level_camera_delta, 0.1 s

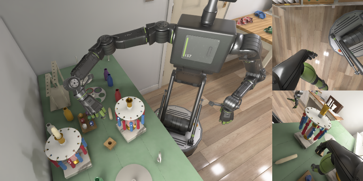R -210 733 520, 4 100 6, 83 0 -56, 42, tips 15 18 124, 24 75 126, 6 76 125, -10 40 66, -21 39 59. L 580 931 660, 34 62 71, 4 -76 65, 96, tips 15 12 123, 21 -106 124, 4 -106 125, -13 -107 122, -28 -104 102. Base. Camera 1630, -1 73 69, 100 1 0

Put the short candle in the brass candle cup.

R495517507490484505499t500500500i500500500m500500500r500501499l500500499 L500500500500500500500 B500500500
